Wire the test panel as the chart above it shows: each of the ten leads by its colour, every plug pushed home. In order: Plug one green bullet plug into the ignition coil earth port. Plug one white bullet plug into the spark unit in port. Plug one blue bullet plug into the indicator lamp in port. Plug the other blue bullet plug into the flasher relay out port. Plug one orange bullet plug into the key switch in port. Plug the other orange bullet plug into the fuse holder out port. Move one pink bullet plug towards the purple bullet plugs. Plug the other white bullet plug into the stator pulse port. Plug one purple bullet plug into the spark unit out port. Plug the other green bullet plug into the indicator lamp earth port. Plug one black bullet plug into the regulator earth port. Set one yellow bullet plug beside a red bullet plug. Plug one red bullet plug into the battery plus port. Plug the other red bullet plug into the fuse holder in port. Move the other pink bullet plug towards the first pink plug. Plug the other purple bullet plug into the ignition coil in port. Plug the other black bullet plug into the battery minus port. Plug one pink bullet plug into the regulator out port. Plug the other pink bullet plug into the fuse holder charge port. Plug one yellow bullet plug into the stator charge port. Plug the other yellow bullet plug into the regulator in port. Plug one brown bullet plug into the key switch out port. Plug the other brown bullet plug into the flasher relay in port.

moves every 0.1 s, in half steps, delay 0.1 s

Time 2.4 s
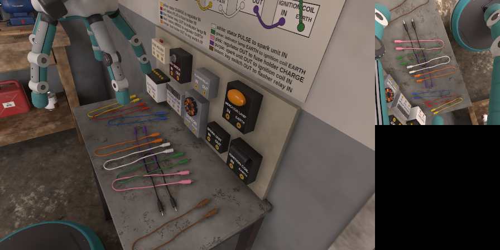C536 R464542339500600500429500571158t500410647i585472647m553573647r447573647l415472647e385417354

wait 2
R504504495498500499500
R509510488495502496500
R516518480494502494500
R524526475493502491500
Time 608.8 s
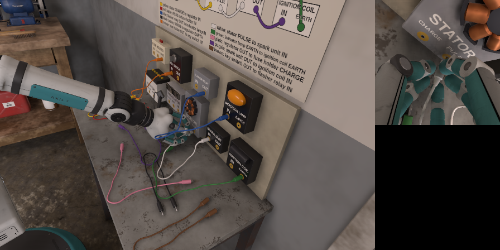C536 R503627411575557533535508407020t500483646i516495647m510514647r489515647l483494647e369550357

hold
hold
Rt500502501i497501500m498497500r502497500l503501500
Rt500504501i494502500m497495500r504495500l505501500
Rt500505500m496495500
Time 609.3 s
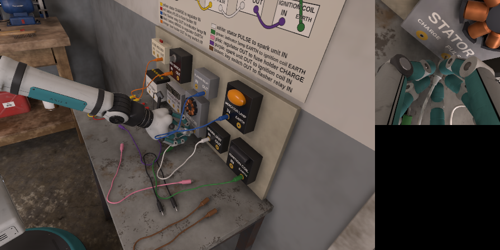C536 R503627411575557533535508407019t500483647i516495647m510514647r489514647l483495647e369550357

Rt500506499i494502499m496495499r504495499l505502499
Rt500506499i494502499m496495499r501498499l506502499
Rt500506500i498501499m498497500l501501500
Rt500503498i495502497m497495497r504495497l504502497
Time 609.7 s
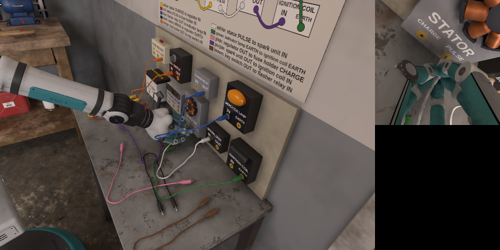C536 R503627411575557533535508407009t500488647i511496648m507510648r492511648l487496647e369550357

Rt500507496i489503494m494490494r508489494l510503494
Rt500510494i484505491m491486491r511485491l515505492
Rt500511494i484505491m490486491l515505492
Rr510486491
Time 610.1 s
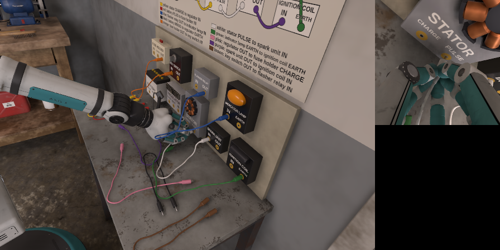C536 R503627411575557533535508407006t500489647i510497647m506509648r493510648l488496647e369550357

hold
hold
R501500498
R501500498499498502500
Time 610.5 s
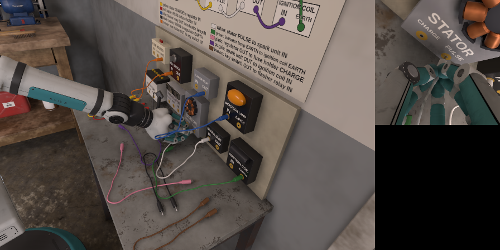C536 R503626411575557533535508407006t500489647i510497648m506509648r494509648l488495647e369550357

R503498497499496504500
R503498497498496506500
R503498497498496506500
R504498499499496504500
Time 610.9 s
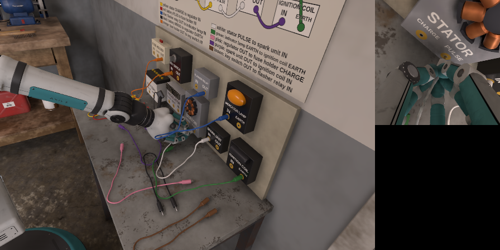C536 R503626411573559535537508408006t500489647i510497648m506508648r494509648l488495647e369550357

R506500502
R507500505
R507500505
R507502505
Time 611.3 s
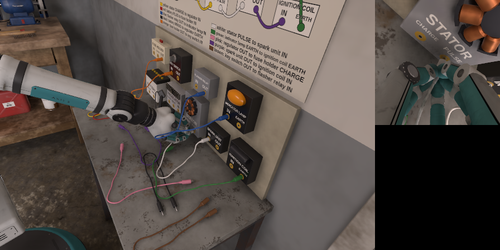C536 R504626411572560535539508408006t500490647i510497647m505509648r493509648l488495647e370550357

R509502505
R511502506
R512502507
R512502507
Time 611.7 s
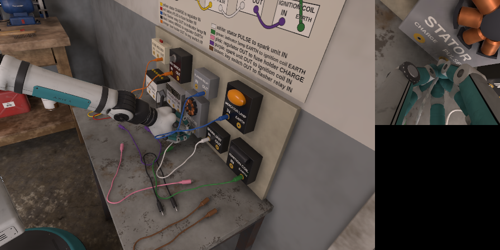C536 R505626411572560535539508408005t500490647i509497647m505509648r493509648l488495647e371551357

R511500504
hold
hold
R506502502
R504500501
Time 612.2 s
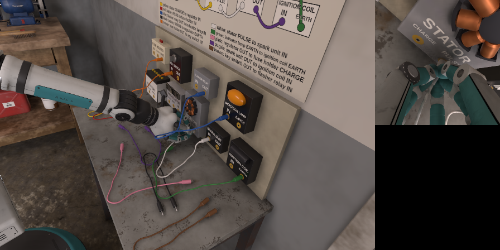C536 R505626412572560535539508408005t500490647i509497647m505509648r493509648l488495647e372551358

R503500499
R499500497
R497500497
R495500496
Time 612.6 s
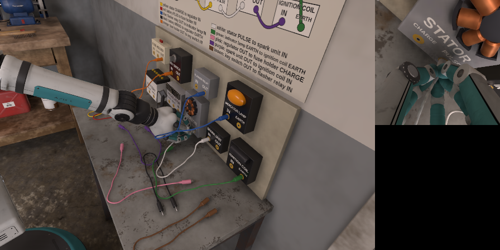C536 R505626411572560535539508408005t500490647i510497648m505508648r493509648l489495647e371551358

Rt500508496i488504493m494490493r507489493l511505494
Ri487504492m493489492r508488492l512506493
Rt500510495i486505492m492488491r509487491l513506492
Rt500511494i484505490m491487490r509486490l514506491
Rt500510494i485505491m491487491
R495498496t500506496i490503493m495492493r506491493l509505494
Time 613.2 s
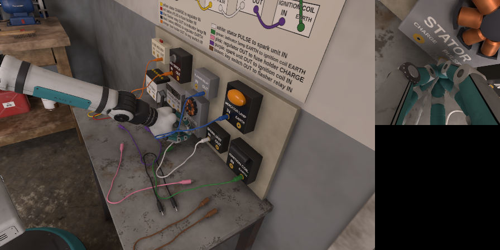C536 R505626411572560535539508408005t500490647i510497648m506508648r494510648l489495647e371550357

R493498495t500503498i495502497m497496497r503495496l505504497
R489498494t500496500i503500499m502503499r498501499l498501499
R488494493t500498500i502500499m502502500r499499499l500502499
R486486493t500495500i505499499m504505500r497502499l497501499
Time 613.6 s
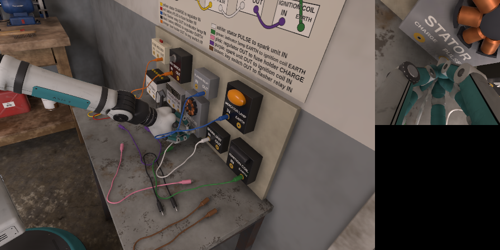C536 R504626411572560535539508408005t500490646i510497647m505508646r494510648l489495647e370550357

R484478492t500498500i502499500m502502501r498500499l499502499
R480478491t500495500i505498500m503504500r496503498l496500499
R476480489497498501500t500498500i502499500m501502500r498501499l498501499
R473480492497490503500t500495500i505498500m503504500r497504500l495498500
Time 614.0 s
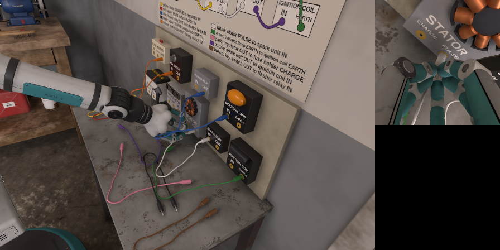C536 R501622410572560535539508408013t500485646i513496646m509511646r491512646l486496646e366549356

R470482495499482504500t500498501i502499501m502502501r499502501l498499501
R471486498498474506500t500495501i505498501m503504501r498504501l495498501
R472488501498470506500t500493500i507498500m504506500r496506500l493497500
R474488501498468506500t500490500i510497500m506508500r494508500l491497500
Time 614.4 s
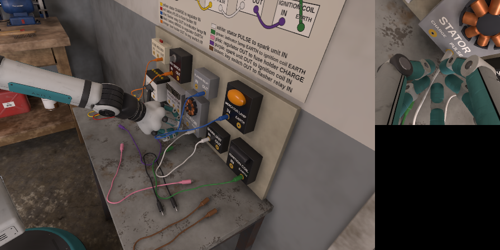C536 R494619409565563543550507413022t500481647i518494647m511515647r489515646l482495647e361548353

R476488502497466508500m505507500r495507500
R476488502497466508500l495498500
R476490502497468508500
R477492505497468508500
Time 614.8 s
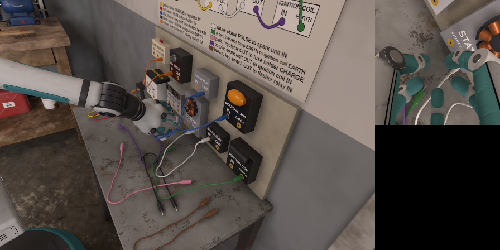C536 R488617410550566556569508428041t500472647i527491647m517522647r483523646l474492646e362548352

R478496507498468506500
R479502512498468506500
R480504514497468508500
R482504515497468508500
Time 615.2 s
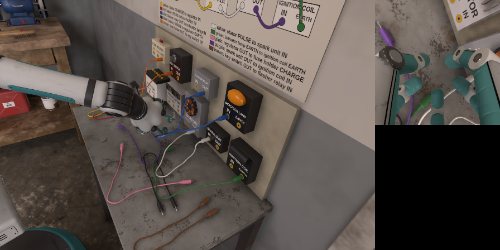C536 R483616412532569564584511447042t500471647i527491647m517523647r483524646l472491646e366549353

R484504514497468508500
R485504512498470506500
R485502512498472506500
R488500509499480504500
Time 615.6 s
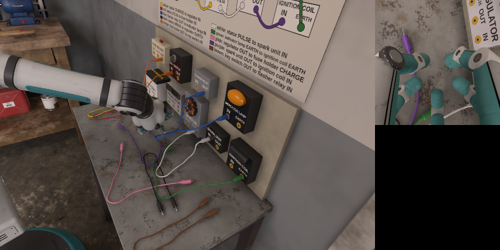C536 R479618416513572568594514468042t500471647i527491647m517523647r483524646l472491646e373551354

R492502505499486504500
hold
hold
R498496499
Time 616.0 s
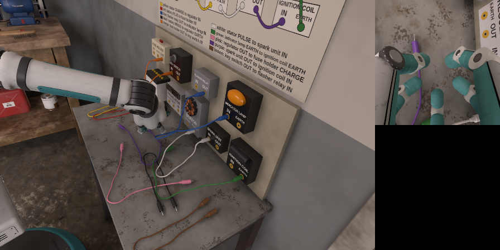C536 R477618417503573568596516478042t500471647i527491647m517523647r483524646l472491646e377552355

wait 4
R498500499
Re502492501
Re502486501
Re504484501
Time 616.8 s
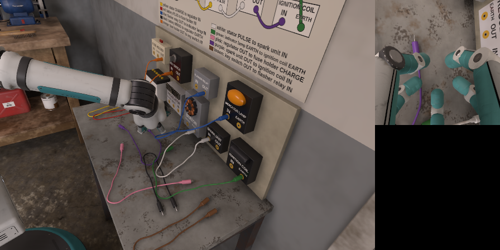C536 R477618417503573568596517478042t500471647i527491647m517523647r483524646l472491646e377552355

R499500497e504482499
Re506478500
Re506474500
Re508472501
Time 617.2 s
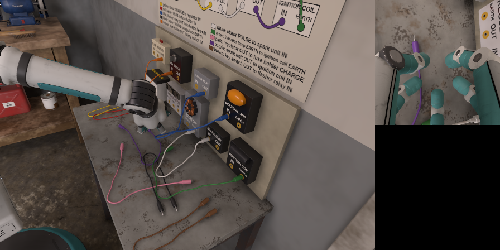C536 R477618417503573568596517478042t500471647i527491647m517523647r483524646l472491646e378548355

R498500499e508470501
Re510468502
Re512466502
Re512466502
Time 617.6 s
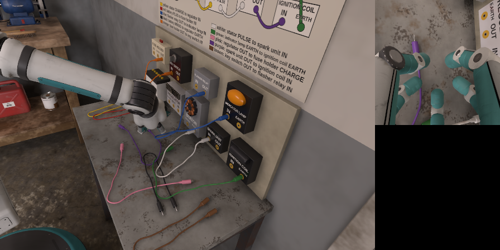C536 R477618417503573568596517478042t500471647i527491647m517523647r483524646l472491646e380541356

Re512466502
Re514466503
Re514466503
Re514466503
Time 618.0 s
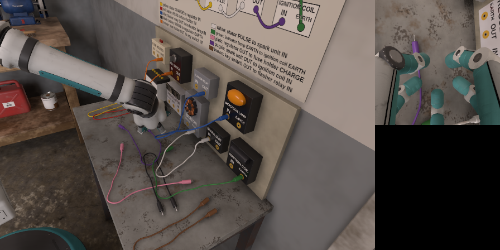C536 R477619417503573568596517478042t500471647i527491647m517523647r483524646l472491646e383533356

Re516466504
Re516466504
Re516468504
Re516468504
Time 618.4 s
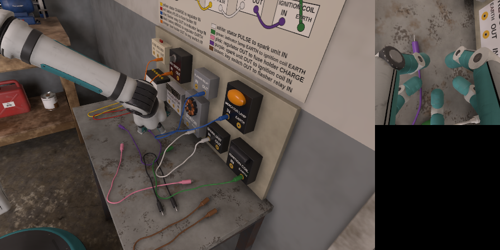C536 R477619417503573568596517478042t500471647i527491647m517523647r483524646l472491646e386526357

Re518468504
Re518468504
Re518470502
Re518470504
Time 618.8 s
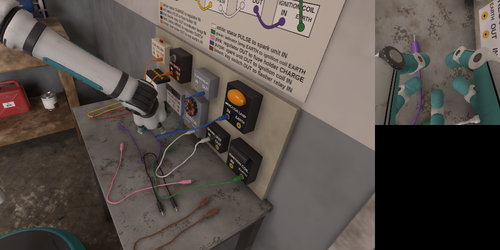C536 R477619417503573568596517478042t500471647i527491647m517523647r483524646l472491646e390519358

Re518470502
Re518472504
R498496499e514478503
Re512484502
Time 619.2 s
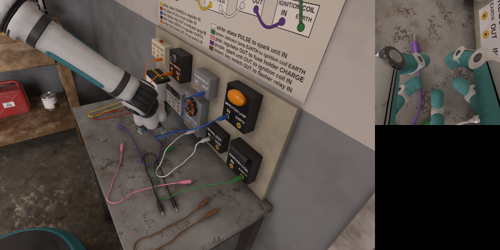C536 R477618417503573568596517478042t500471647i527491647m517523647r483524646l472491646e394513358

Re508488501
Re508490501
hold
R499496497
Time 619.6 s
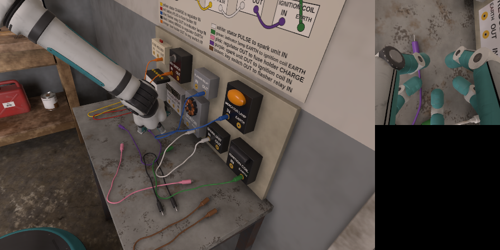C536 R477618417503573568596517478042t500471647i527491647m517523647r483524646l472491646e396510359

Re502496501
hold
hold
hold
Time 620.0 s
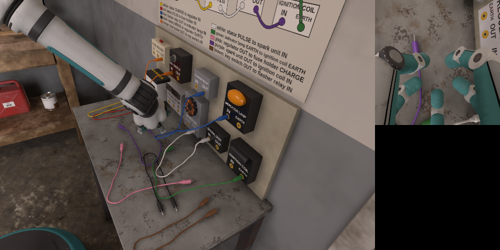C536 R477618417503573568596517478042t500471647i527491647m517523647r483524646l472491646e397509359

hold
R497500501500494500500t500504500i497501500m498497500r502498500l502501500
R496502505500486500500t500506500i495502500m497496500r503496500l504501500
R495506509499478502500i495502500m497496500
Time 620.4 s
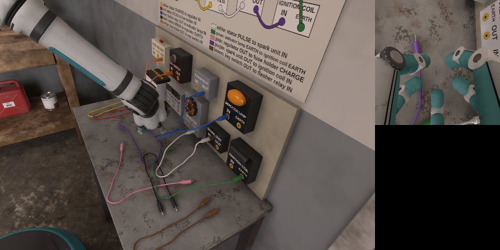C536 R477619417501573568597517481039t500473647i526491647m516522647r483523647l473491646e397509359

R494508511499472502500t500497499i501500499m501501499r500501500l499500500
R494508511499468502500i503499500m502503500l498500500
R492508510499468502500t500496500m502503500
R492510510501468503500r499501500
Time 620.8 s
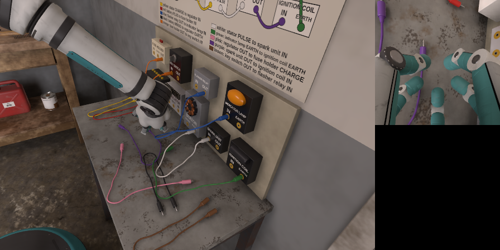C536 R475621420485574566598518502039t500472646i525492646m516522646r484522647l474492646e403514361

R493510512501470503500
R493510512499470502500
R491508512499470502500
R492508510499472502500
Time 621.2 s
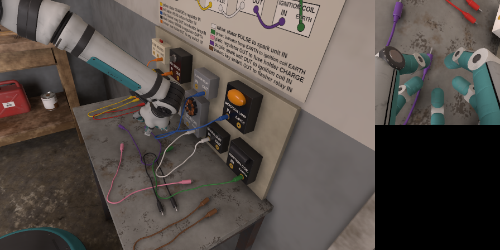C536 R473623422469573561595520525040t500472647i526492647m517523647r484523647l473492646e410520364

R493508508499474502500
R493504508499480502500
R494502506500488500500
R497500501500494500500
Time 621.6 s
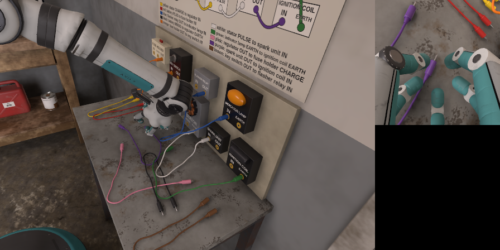C536 R472625424458573554589521541041t500472647i526492647m517523647r484523647l473492646e414526367

R498498499
hold
hold
hold
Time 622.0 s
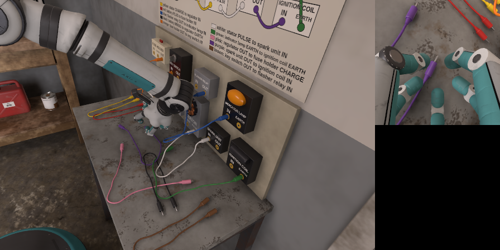C536 R472625424457573553588521542041t500472647i526492647m517523647r484523647l473492646e414527368

Rt500501500i499500500m499499500r500499500
R498502499500502500500t500505500i496501500m497497500r502497500l504501500
R497506501500506500500t500505500i495502500m497496500r503496500
R495508502500510500500t500505500i495502500m497496500r503496500l504501500
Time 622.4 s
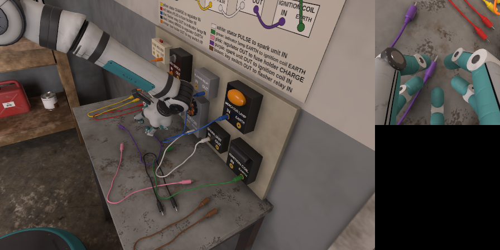C536 R472626425457573554589521541036t500475647i524492647m515521647r485521647l475492646e414527368

R495508502501510498500t500502500i499500500m499498500r501498500
R497508501501510498500t500504498i494502497m497495498r503496498l505502498
R497508501500508500500t500501500i498500500m499498500r501498500l502500500
R497508501500506500500t500502499i497501499m498498499r501498499l502500499
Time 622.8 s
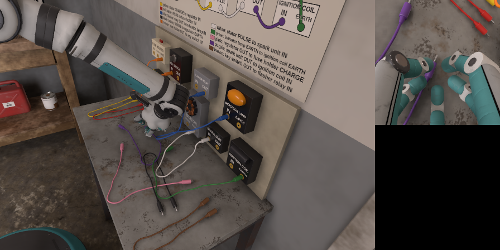C536 R471628425462573557591521535026t500479646i519494646m512517646r487517646l479493646e413526367

R497508503t500504499i495502498m497496498r503496498l505501498
R497508501500502500500t500500501i501500501m500501501r500500501l500500501
R497510501
R498510499
